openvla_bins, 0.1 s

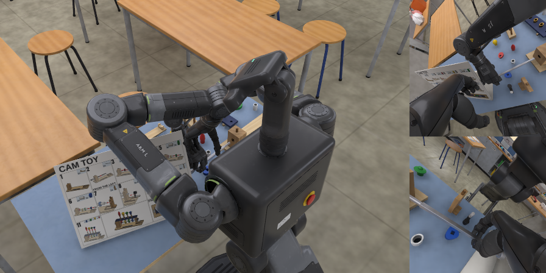R -27 112 1375, 0 70 72, 70 51 -50, 5, tips 15 36 123, 24 56 125, 7 56 125, -10 41 57, -22 41 51. L 7 43 1179, 22 83 51, 80 15 -58, 66, tips 15 -6 125, 21 -87 126, 4 -87 125, -12 -88 122, -27 -87 110. Base. Camera 1878, 0 -70 -72

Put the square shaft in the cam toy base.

130 127 130 128 132 124 0 128 128 128 128 128 128 128 128 128 128 128 128 128 128 128 128 128 128 128 128 128 175 128 128 128 128 128 128 128 128 128 128 128 128 128 128 128 128 128 128
